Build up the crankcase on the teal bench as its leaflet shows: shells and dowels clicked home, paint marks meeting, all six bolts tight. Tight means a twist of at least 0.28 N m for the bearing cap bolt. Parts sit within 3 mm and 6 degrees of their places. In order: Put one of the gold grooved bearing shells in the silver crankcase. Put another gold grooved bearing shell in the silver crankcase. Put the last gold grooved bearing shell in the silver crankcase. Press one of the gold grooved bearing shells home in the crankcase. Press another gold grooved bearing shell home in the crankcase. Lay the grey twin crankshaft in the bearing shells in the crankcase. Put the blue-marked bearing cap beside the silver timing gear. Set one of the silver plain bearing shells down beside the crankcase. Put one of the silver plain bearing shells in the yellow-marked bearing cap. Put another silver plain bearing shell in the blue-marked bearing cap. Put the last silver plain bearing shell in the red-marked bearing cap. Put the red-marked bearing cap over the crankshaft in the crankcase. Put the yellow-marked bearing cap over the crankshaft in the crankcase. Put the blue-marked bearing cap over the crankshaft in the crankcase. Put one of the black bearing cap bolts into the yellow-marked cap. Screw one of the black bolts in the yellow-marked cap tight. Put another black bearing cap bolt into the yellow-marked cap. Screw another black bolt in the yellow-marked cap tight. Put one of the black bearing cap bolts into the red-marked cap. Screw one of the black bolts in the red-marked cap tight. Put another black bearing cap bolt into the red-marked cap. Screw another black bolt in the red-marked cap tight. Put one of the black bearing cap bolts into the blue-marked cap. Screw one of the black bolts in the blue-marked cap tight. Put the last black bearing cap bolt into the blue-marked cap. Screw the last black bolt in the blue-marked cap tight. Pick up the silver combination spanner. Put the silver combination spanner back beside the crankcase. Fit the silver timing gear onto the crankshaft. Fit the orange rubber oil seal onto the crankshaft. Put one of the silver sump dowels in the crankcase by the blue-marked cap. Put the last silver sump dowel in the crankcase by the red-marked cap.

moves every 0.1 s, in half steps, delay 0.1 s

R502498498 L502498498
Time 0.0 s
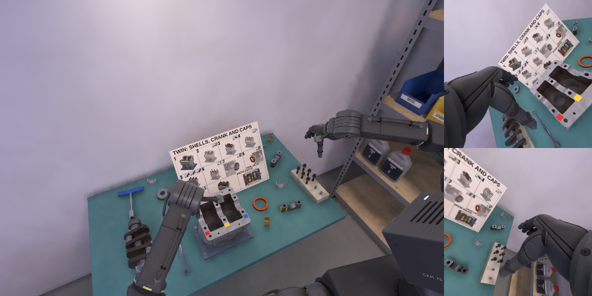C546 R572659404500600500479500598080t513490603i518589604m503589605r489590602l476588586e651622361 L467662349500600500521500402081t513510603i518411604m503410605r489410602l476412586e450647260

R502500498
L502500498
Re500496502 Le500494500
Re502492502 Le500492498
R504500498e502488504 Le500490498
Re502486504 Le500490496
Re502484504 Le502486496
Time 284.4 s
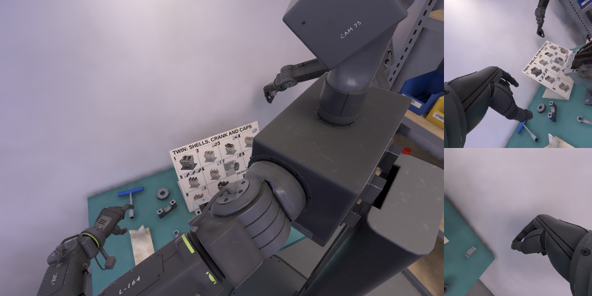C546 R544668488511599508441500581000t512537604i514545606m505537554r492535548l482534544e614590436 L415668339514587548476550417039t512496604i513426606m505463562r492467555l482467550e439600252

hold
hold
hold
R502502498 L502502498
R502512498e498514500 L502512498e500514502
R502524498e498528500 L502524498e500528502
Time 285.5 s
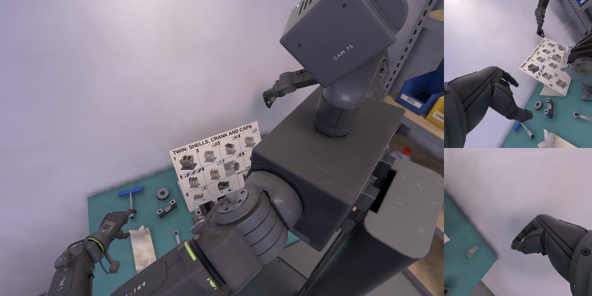C546 R544676488511599508441500581000t512537604i514545606m505537554r492535548l482534544e613598436 L415676339514587548476550417039t512496604i513426606m505463562r492467555l482467550e439608253

R502554498e498556500 L502554498e500556502
R502548498e500550500 L502548498e500550502
R502546498e498546500 L500544498e498546502
R502544498e500546500 L500544498e498546502
R502546498e500550500 L502548500e498550502
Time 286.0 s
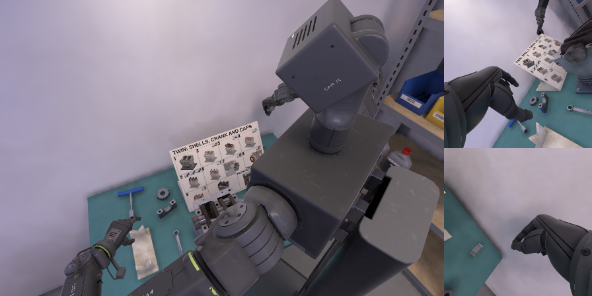C546 R544687488511599508441500581000t512537604i514545606m505537554r492535548l482534544e613608437 L415687339514587548476550417039t512496604i513426606m505463562r492467555l482467550e439619253

R502550498e500552500 L502550500e500554500
R502552498e498554500 L502552498e500554500
R502550498e498554500 L502550498e500554500
R500550498e498554500 L502550498e500552502
R500544500e498548500 L502544500e498548502
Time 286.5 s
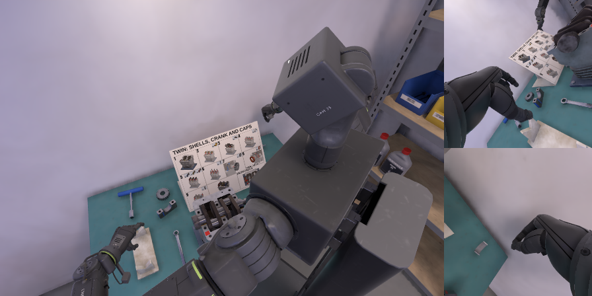C546 R544697488511599508441500581000t512537604i514545606m505537554r492535548l482534544e613619436 L415697339514587548476550417039t512496604i513426606m505463562r492467555l482467550e439630253

R502546500e498548502 L502546500e498546502
R502546500e500550500 L500546498e498550500
R502542498e502552500 L500542498e500550496
R502532498e502544498 L502534498e502542496
R502518498
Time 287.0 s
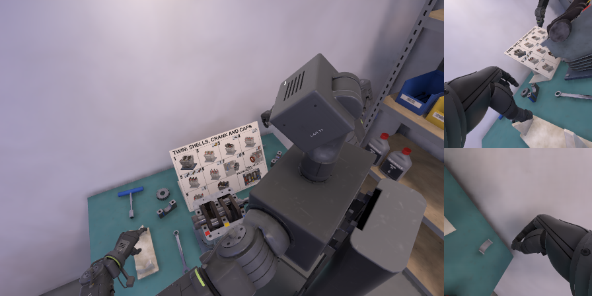C546 R544708488511599508441500581000t512537604i514545606m505537554r492535548l482534544e614629436 L415708339514587548476550417039t512496604i513426606m505463562r492467555l482467550e439640253

hold
hold
hold
hold
R496510498502500498500t501505498i501495498
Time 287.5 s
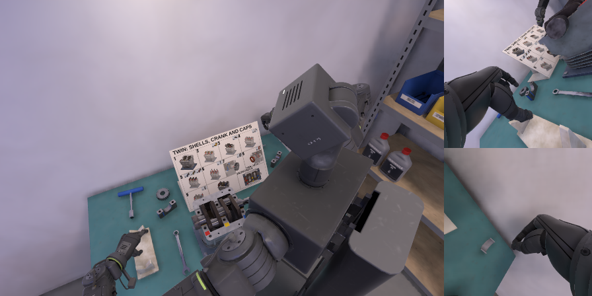C546 R544710488511599508441500581000t512537604i514545606m505537554r492535548l482534544e614632436 L415710339514587548476550417039t512496604i513426606m505463562r492467555l482467550e439643252

R492522496t500490501i499508501m500499502r500500502l500500501
R488538492504502494500t501475501i499524501m500500504r500499503l500499505
R484550492506502492500t501470501i499530500m500500507r500499506l500499503
R480558491508502490500t500474499r500499505
R480560491508502490500m500500504l500500501
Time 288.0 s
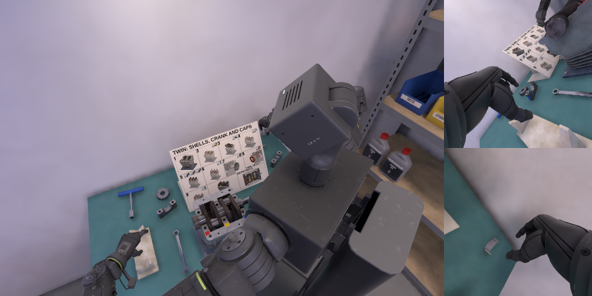C546 R542717487515598510442500581028t513512606i513570606m505537560r492534553l482533547e611636438 L415710339514587548476550417039t512496604i513426606m505463562r492467555l482467550e439643252

R482556491508502492500
R484550490506502492500
R488538492506502494500l500500501
R492526494l501499502
R496516496
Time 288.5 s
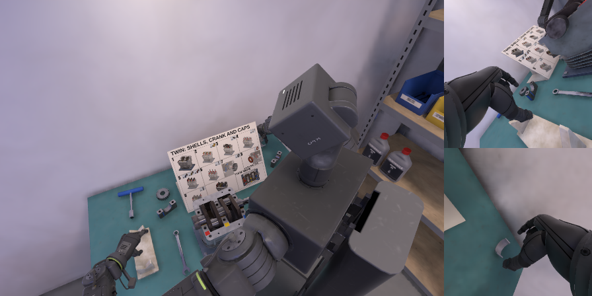C546 R539727486520597514443500582042t512502604i513576606m505537562r492534555l482533548e604644439 L415710339514587548476550417039t512496604i513426606m505463562r492467555l482467550e439643252

hold
hold
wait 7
R504502502
R508508504e494498504
R512514508500502498500
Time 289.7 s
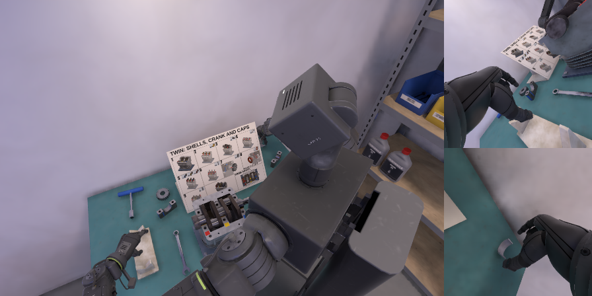C546 R538729486521597515443500582042t513502604i513576606m505537562r492534555l482532550e603645440 L415711339514587548476550417039t512496604i513426606m505463562r492467555l482467550e439643252

R516520512502502498500
R514526510504502496500
R510530506506502494500
R504530504506502492500
R498528500506502490500
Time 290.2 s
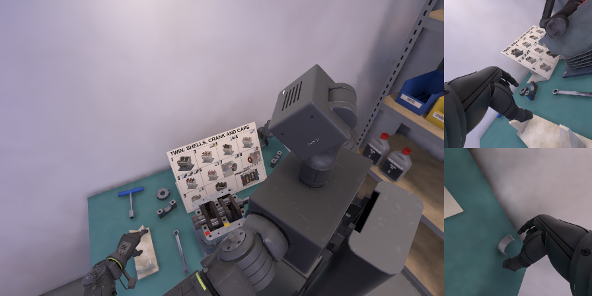C546 R540733487523596515444500583042t512502604i513576606m505537562r492534555l482532550e602647440 L415710339514587548476550417039t512496604i513426606m505463562r492467555l482467550e439643252

R498522500506500492500
R498514498506500494500
R500508498504500496500
hold
hold
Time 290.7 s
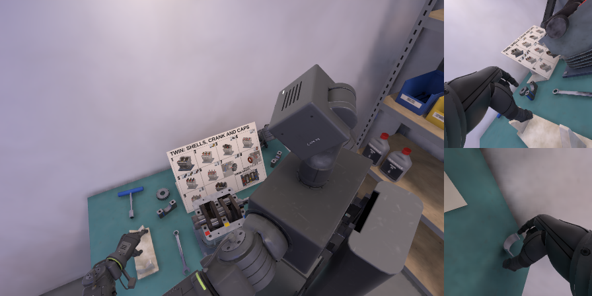C546 R540738488528594519444500583042t512502604i513576606m505537562r492534555l482532550e598650440 L415711339514587548476550417039t512496604i513426606m505463562r492467555l482467550e439643252

hold
Rt500502500i500498500
Rt500508500i500493500
Rt500512500i500489500
Rt500511500i500489500
Rt500509500i500491500
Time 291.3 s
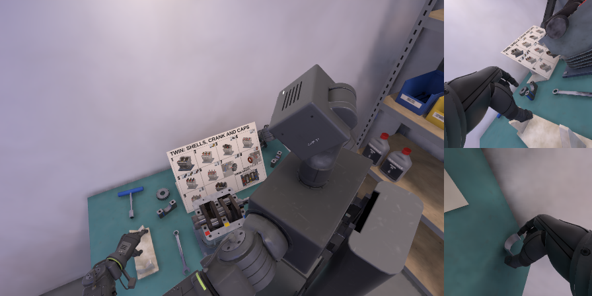C546 R540738488529594519444500583032t512509605i513569606m505537562r492534555l482532550e598651440 L415711339514587548476550417039t512496604i513426606m505463562r492467555l482467550e439643252

Rt500497500i500498500
Rt501501500i501495499
Rt501507499i501491498m500500498r500500498l500501498
Rt501513498i501489498m500500497l501500498
Rr500500497l501500498
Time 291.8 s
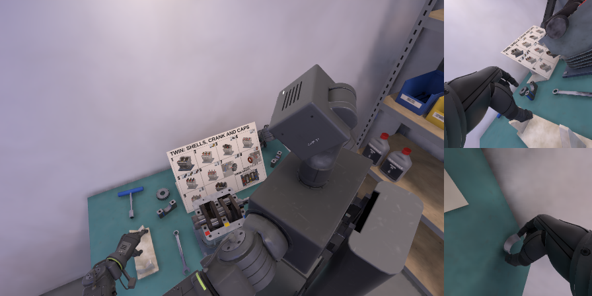C546 R540738488529594519444500583026t513511605i513563605m505537562r492534555l482533550e598651440 L415711339514587548476550417039t512496604i513426606m505463562r492467555l482467550e439643252

Rt500514498i501489498m500500497l501500498
Rt500513498i501488498r500500498l500500498
Rm500500497r500500498l500500498
Rr500500498l500500498
hold
Rm500500498r500500498l500501498
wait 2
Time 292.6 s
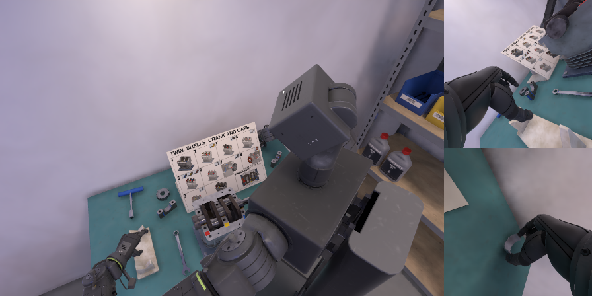C546 R540738488529594519444500583024t513513604i512563605m505537555r492534549l482534544e598651440 L415711339514587548476550417039t512496604i513426606m505463562r492467555l482467550e439643252

Rm500501498r500501499l500501499
hold
R506492502498500502500
R516478506494498508500
R532460509488494514500r499501499
R552440512485486522500
R560428510481478525500
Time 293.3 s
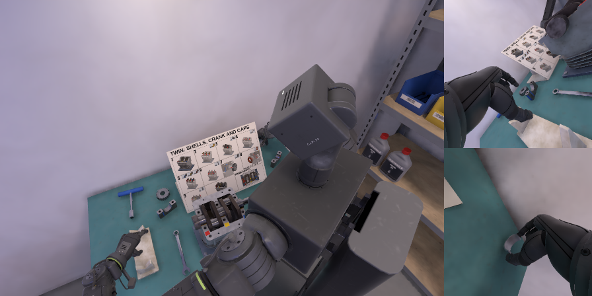C546 R543734489524596516443501582024t512513604i512563605m505538553r492535548l482535543e601648440 L415711339514587548476550417039t512496604i513426606m505463562r492467555l482467550e439643252

R558426502481470523500
R548432491483464519500
R538442483486460512500
R531450477488456510500
R525454473490456508500
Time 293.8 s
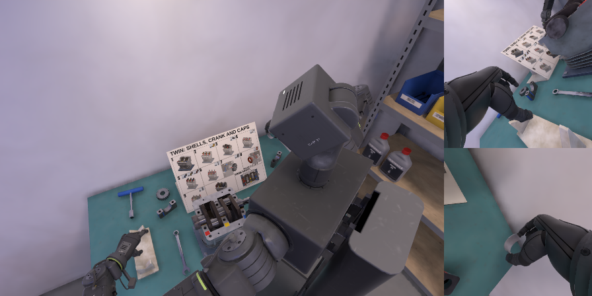C546 R552722488510599508427502569024t512513604i512563605m505538553r491535547l482535543e615633436 L415710339514587548476550417039t512496604i513426606m505463562r492467555l482467550e439643252

R523454473490456508500
R521456471492456508500
R517456467492454508500
R513460462492454506500
R509462454492454506500
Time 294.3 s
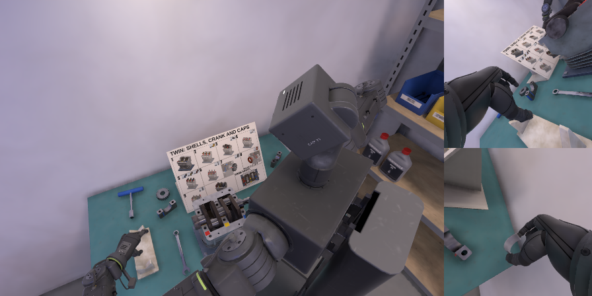C546 R557712482503600503408502540024t512513604i512563605m505538553r491535547l482535543e621626431 L415710339514587548476550417039t512496604i513426606m505463562r492467555l482467550e439643252

R504468444494454504500
R498472434496454504500
R494478426496452502500
R490480420498452500500
R488480416498452500500
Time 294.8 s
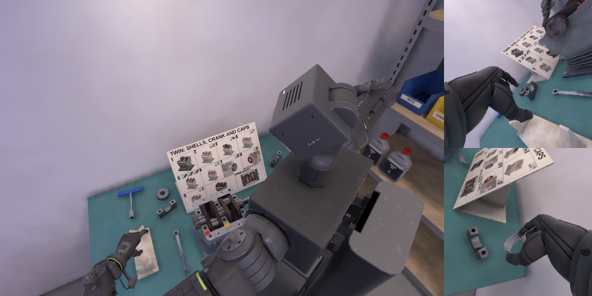C546 R557707470500600501400500508024t512513604i512563605m505538553r491535547l482535543e625622428 L415710339514587548476550417039t512496604i513426606m505463562r492467555l482467550e439643252

R488482416498454500500
R486482416498454500500
R483482414498454500500
R479480413498452500500
R467480409498456500500
